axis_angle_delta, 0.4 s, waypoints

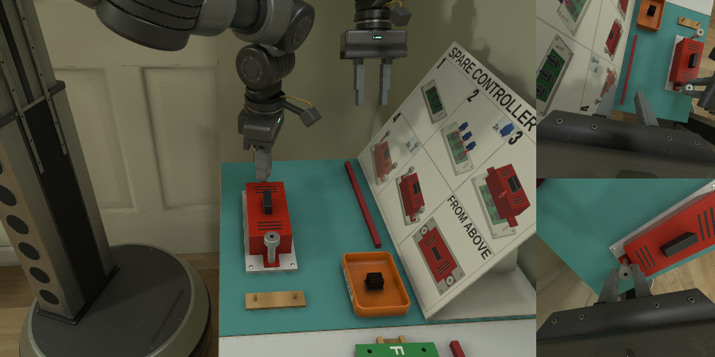R 477 -31 871, 0 0 -100, 7 -100 0, 24. L 643 95 982, 16 -40 -90, -93 -38 0, 33. Base. Camera 683 -672 1354, -24 76 -60, 95 31 2

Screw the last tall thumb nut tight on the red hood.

right position: -0.1 -0.1 0.0; rotation: 0.00 0.00 -1.00 52.7; gripper: 0.0
left position: 0.0 0.0 0.0
base: 0.0 0.0 0.0
